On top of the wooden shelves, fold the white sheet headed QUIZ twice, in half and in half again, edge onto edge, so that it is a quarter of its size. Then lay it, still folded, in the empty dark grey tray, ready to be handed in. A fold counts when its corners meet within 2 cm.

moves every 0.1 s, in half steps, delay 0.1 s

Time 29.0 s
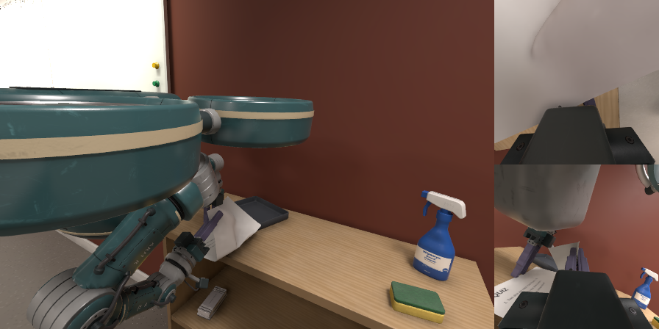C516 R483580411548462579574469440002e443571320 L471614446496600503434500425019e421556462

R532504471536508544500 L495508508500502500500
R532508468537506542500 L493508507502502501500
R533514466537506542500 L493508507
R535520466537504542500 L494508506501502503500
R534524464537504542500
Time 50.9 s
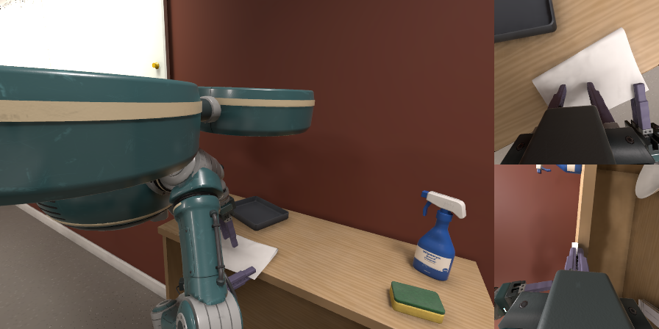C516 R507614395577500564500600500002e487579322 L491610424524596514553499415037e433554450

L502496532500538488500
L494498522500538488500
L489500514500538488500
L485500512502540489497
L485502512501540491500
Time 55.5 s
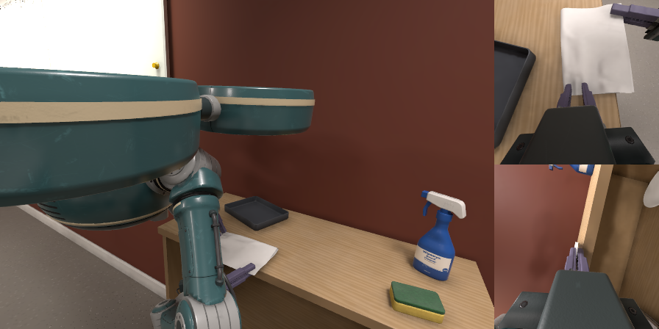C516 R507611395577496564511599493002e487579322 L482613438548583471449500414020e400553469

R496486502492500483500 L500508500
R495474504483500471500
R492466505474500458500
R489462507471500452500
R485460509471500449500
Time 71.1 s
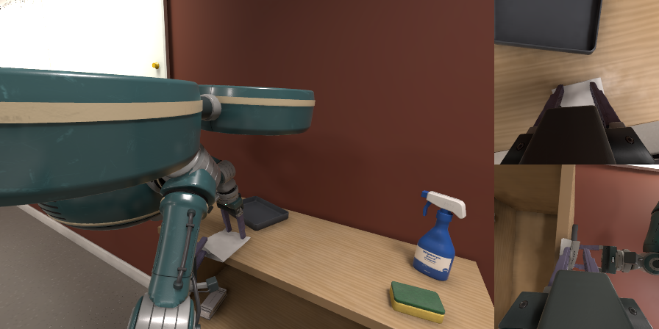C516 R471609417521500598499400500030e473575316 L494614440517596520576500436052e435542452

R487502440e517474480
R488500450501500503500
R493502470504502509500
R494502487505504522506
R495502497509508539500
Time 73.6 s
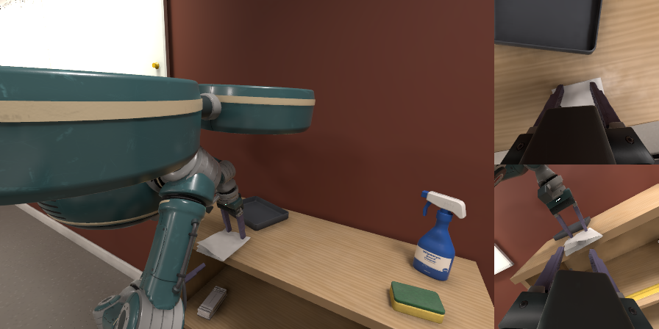C516 R467611406559499581566558452050e466582324 L494614440517596520576500436052e435542452

R501502503543514552500
R501504503544512551500
R500502504544512551500
R500504504545512549500
R500502504544512546500
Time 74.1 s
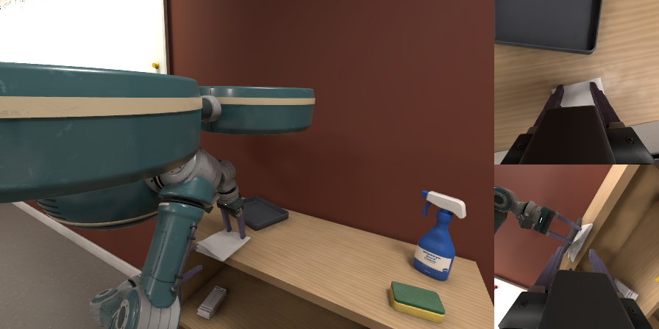C516 R468612407568499574528593475050e463585330 L494614440517596520576500436052e435542452

R501502503536510537500
R500502500526508526500
R498502499513504513500
hold
hold
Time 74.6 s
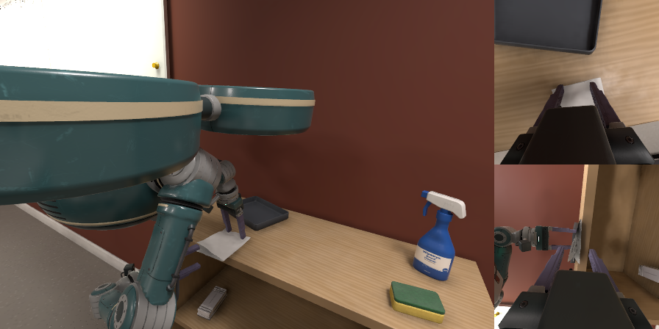C516 R468612408573499568501600501050e460586334 L494614440517596520576500436052e435542452

R513500510499496502500
R526500523498494503500e532508498
R536502534497494501500
R533502534498496499485
R522504521
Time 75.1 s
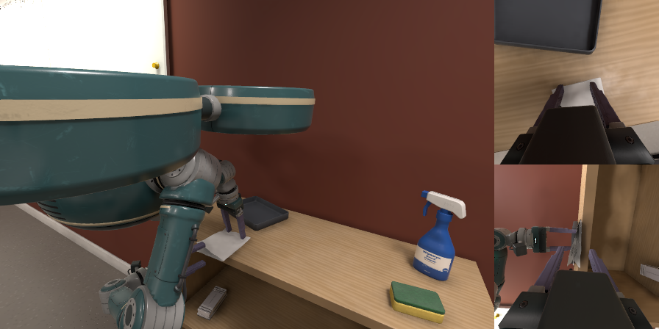C516 R473612412571500570500600500050e465588335 L494614440517596520576500436052e435542452

R511508509500500500460
R500510500499500502460
R498508499499500502460
R497506498500500500461
R499504497500500500500
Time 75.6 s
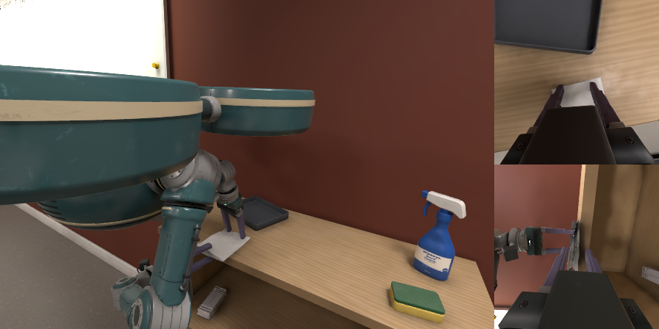C516 R476614415571501570499600500026e466589336 L494614440517596520576500436052e435542452

hold
R499500497
R497500498
hold
hold
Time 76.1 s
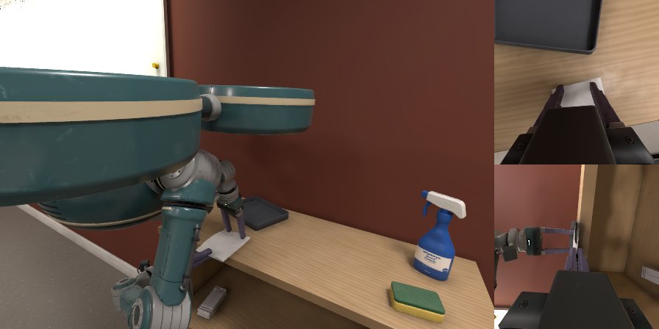C516 R476614415571500570500600500002e466589336 L494614440517596520576500436052e435542452

hold
hold
R497502498
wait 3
L493500496
L493486496
R497500498 L494464499
L494440506
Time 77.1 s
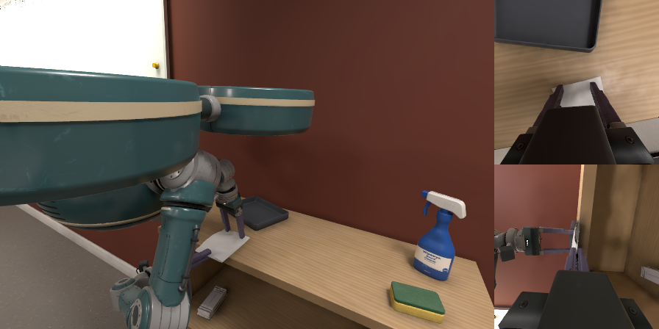C516 R475614414571501570499600500002e466589336 L493612439517597520576500435053e435541452

L478424520502502497500
R500498500 L460418539506504494500e454442544
R500484500 L439426556510506492500e430444556
R502464501 L428436566512508491500e410472562
R506434509504496498500 L418444572511508490500
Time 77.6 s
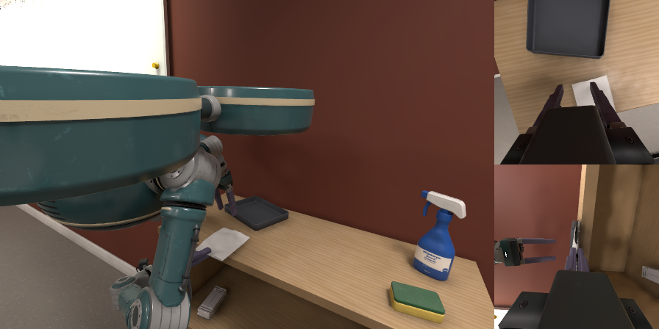C516 R475612415571501570499600500002e466588335 L484594447522595523574499433053e427530461

R514410516507492497500 L415450572510508492500e386498552
R524398526508486495500 L412456573509508494500e385502537
R528398534509482494500 L411462572509506494500
R534414540508474495500 L409468571509504494500
R537432542507466497500 L410472569508504495500
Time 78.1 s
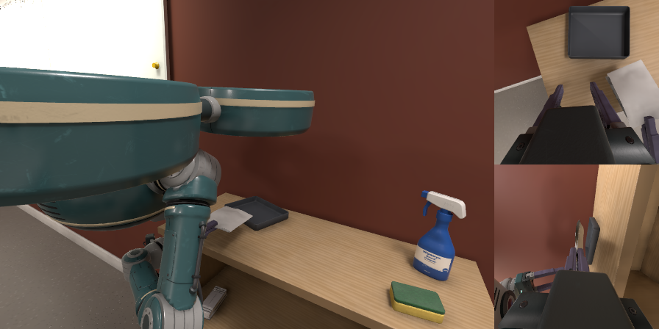C516 R481589421562496579501600504002e475586328 L461582466532590529570499428053e392529473

R537450542504462498500 L429482555506504499500
R535458543501460498500e606474500 L450490539503502499500
R536466544500460500500e610466509 L473498521
R537474547498460499500e609456514 L490500508502500501500
R539484550498462499500e602448521
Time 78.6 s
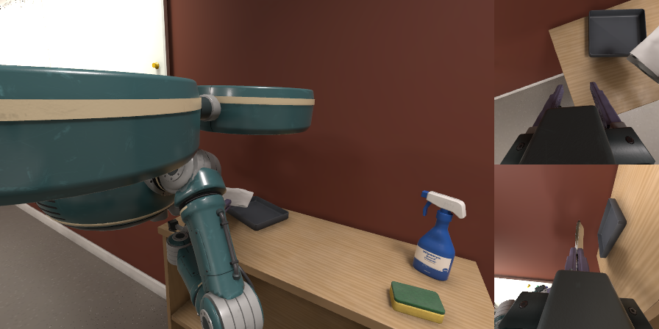C516 R490579432532495594500600506002e500579329 L450579475534589531568500427053e377530471

R540492553496462500500e593444525 L500500500
R542498557496462500500e580444526
R544500558496462500500
R546500559497462498500
R545500561497464498500
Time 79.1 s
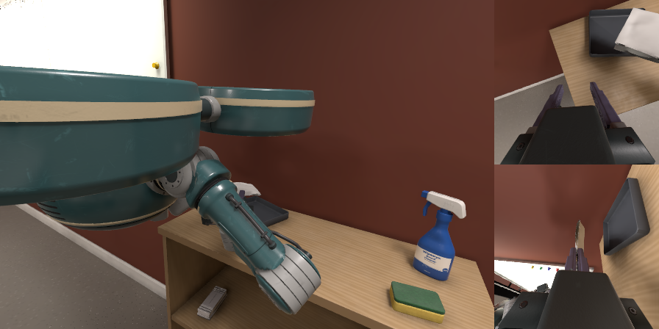C516 R500578446500497600500600503002e518567335 L450579475533589531568500427053e377529471

R540502553496468500500e526488537
R534506544496476500500
R531508541496478500500
R531504541496478500500
R532502543496476500500
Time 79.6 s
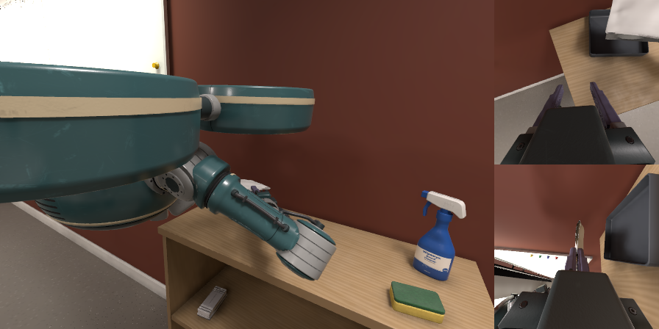C516 R508579456480499598500600501002e525562344 L450579475533589532568500427053e377529471

R533502546496476500500e524466567
R528502546496476500500e516478566
R525504539494480499500
R518504528494486499500
hold
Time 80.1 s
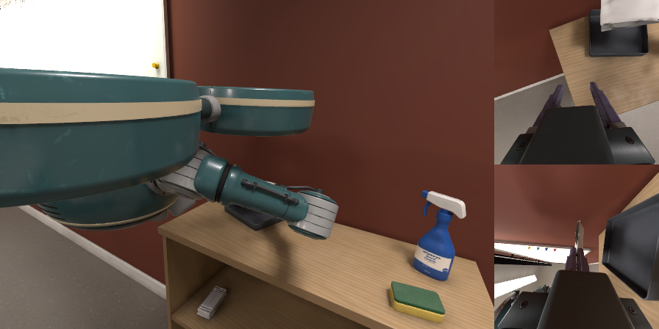C516 R515579466462503592502600497002e531554360 L450579475533589531568500427053e377529471

R502500504500498500500
hold
hold
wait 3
R501500503
hold
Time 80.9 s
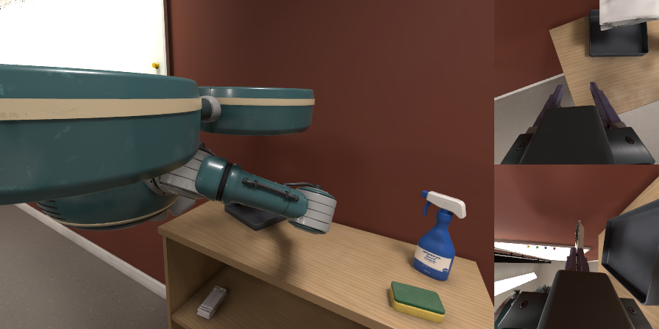C516 R516579468460504592502600497002e531553363 L450579475533589531568500427053e377529471

hold
hold
R503512499497500498500
R503526499493500496500
R504550500487500490500
R504566500481500486500
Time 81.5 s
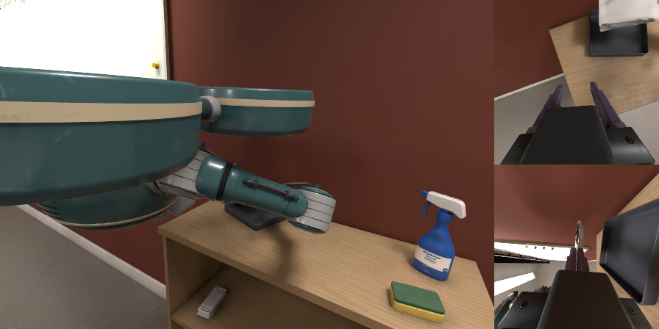C516 R516582468460506592503600495002e531553364 L450579475533589531568500427053e377529471

R504572498475500480500
R504566498472500478500
R505558496470500477500
R506550494470500477500
R504544493470500477500
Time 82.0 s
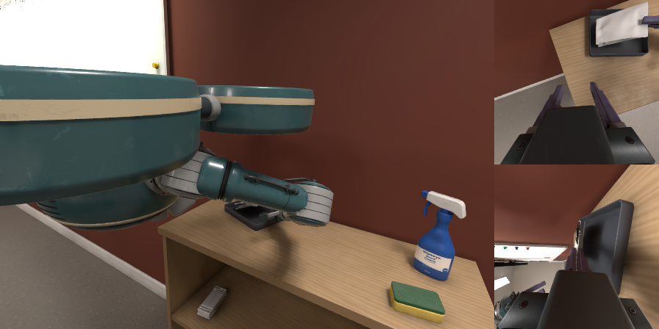C516 R517597467463530588519595476002e532551367 L450579475533589531568500427053e377529471

R504540493472500478500
R504530493477500481500
R505520496483500485500
R502510497
R501504498497500498500
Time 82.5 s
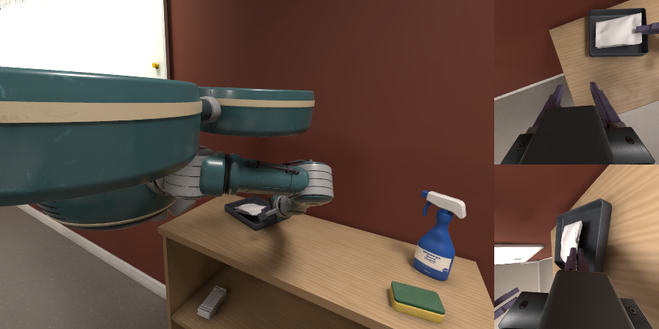C516 R518606466471554579534583456002e533542373 L450579475533589531568500427053e377529471

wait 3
R499500502500500500510
R499500502500500500504
R500498500500500500507
R500496500
R500494500500500500511
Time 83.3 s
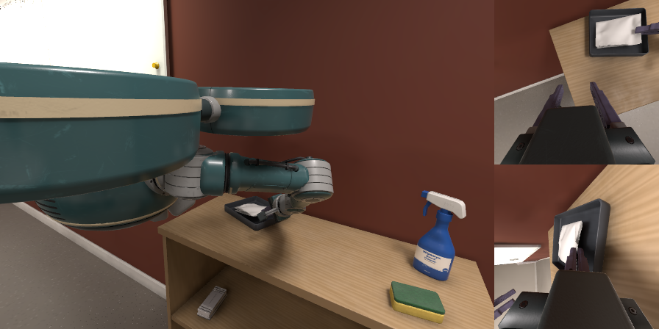C516 R518606466471554579535583456006e533542373 L450579475533589531568500427053e377529471

R500494500
R501494498500500500506
R504492493
R505490489500500500503
R506492483
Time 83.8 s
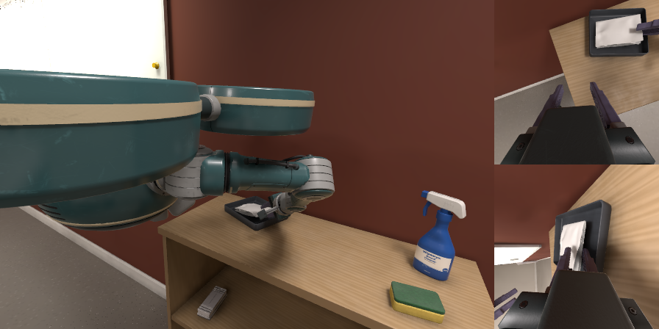C516 R519604465471554579535583456026e533540372 L450579475533589531568500427053e377529471

R508492479
R510490473
R511488471500500500504
R510486469
R514480462502500501504
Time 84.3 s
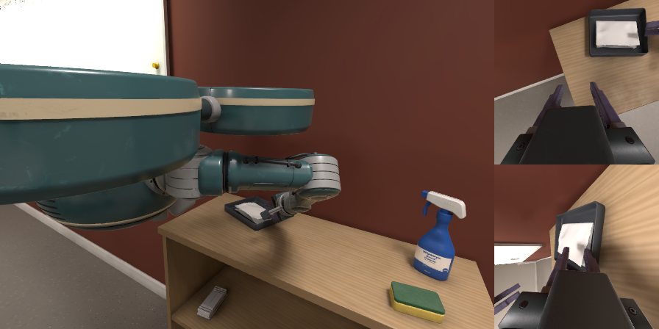C516 R521602459471554579535583456030e534537366 L450579475533589531568500427053e377529471

R519470451503500502500
R521458443513500506505
R522450438523500509500
R520452444527500510500
R515462460523498509500
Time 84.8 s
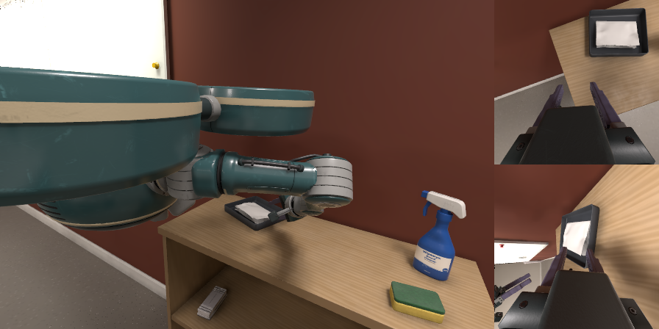C516 R525594448470547583532587462039e534536352 L450579475533589531568500427053e377529471

R508478479516498505500
R504490493508500503500
hold
hold
hold
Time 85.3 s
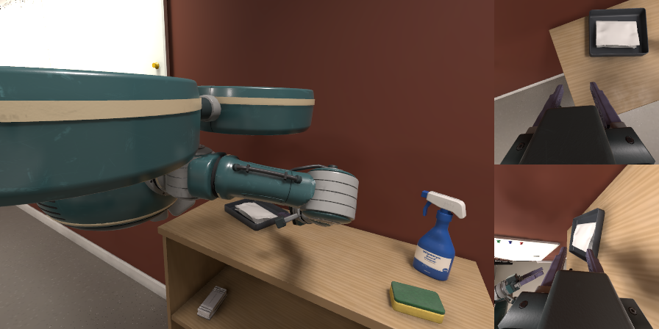C516 R527589442468536588528592473039e532538344 L450579475533589531568500427053e377529471

R498500503499494494503
R497500508497486486506
R493500515494474475500
R493502519493464465509
R492502521492458460500
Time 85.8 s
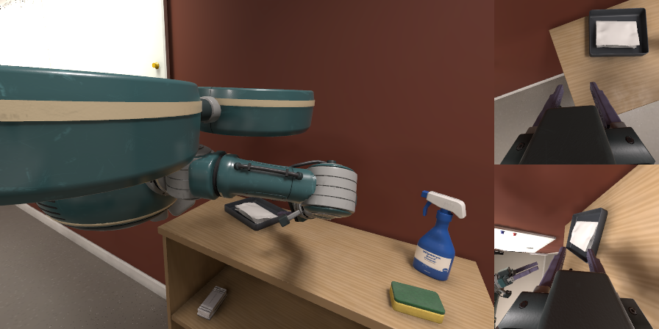C516 R526589444462542582541587475046e533537347 L450579475533589531568500427053e377529471

R491504523490458459503
R490504524490458459500
R491506523490460459500
R495504516494474472500e498488537
Re500504512
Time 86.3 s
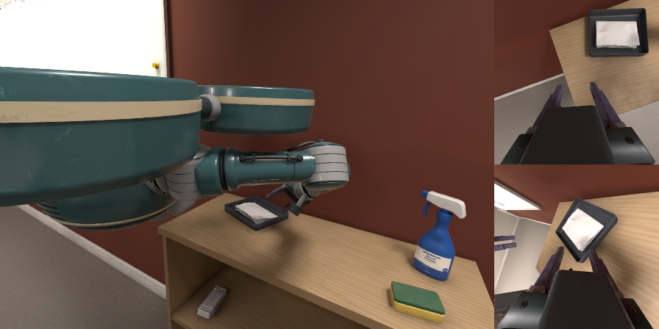C516 R524590450454563563576565490051e534531364 L450579475533589532568500427053e377529471

R499502502499498497503
R497502508498488487500
R493502519494472472500e495494542
R489504526493460463500e492496559
R488510528490456459500e486490569
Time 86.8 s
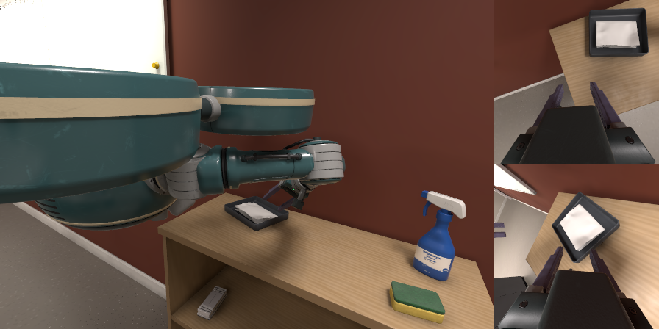C516 R523590452455570555584555499054e534531367 L450579475533589531568500427053e377529471

R488514528491456457500e482492567
R488516530491458457500e479498565
R488524530491458457500
R488528530491458457500
R487530529490458459500
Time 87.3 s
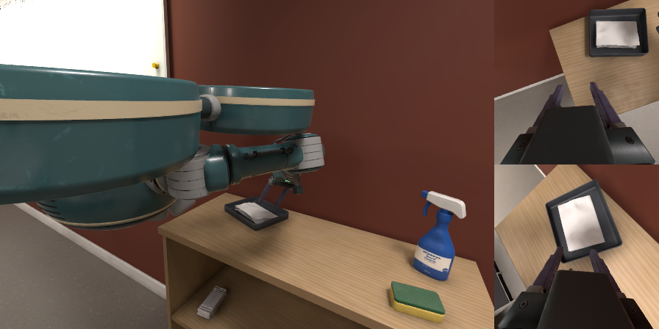C516 R520594459467588534593523529054e530530384 L450579475533589531568500427053e377529471

R488530528492460460500
R490526524493466465500
R494518517496476476500e477508530
R496510510497488486500e488512516
Re497510505
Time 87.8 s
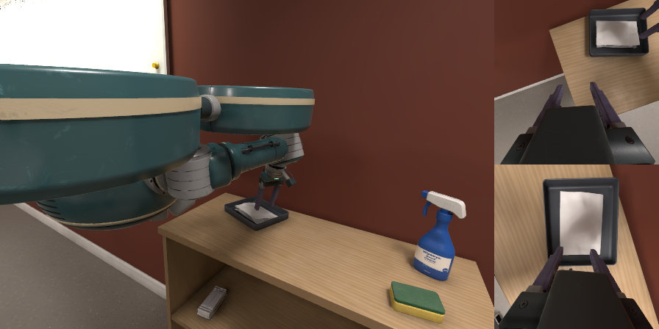C516 R518600465485596522584501553054e521530397 L450579475533589531568500427053e377529471

hold
hold
R504518500502494501500
R506534501502488501500
R506544501
